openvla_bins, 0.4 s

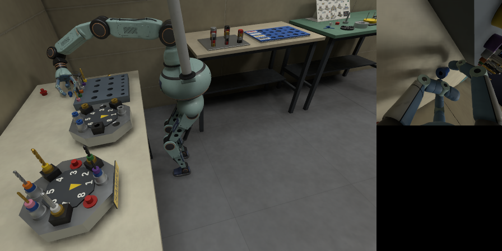R -701 -193 1180, 36 93 -5, 29 -16 -94, 43, tips 0 28 102, 26 15 146, -26 15 147. Base. Camera 1437, -5 -77 -63

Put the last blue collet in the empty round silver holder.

128 129 129 128 128 128 74 128 128 128 124 126 128 131 126 128 128 128 128
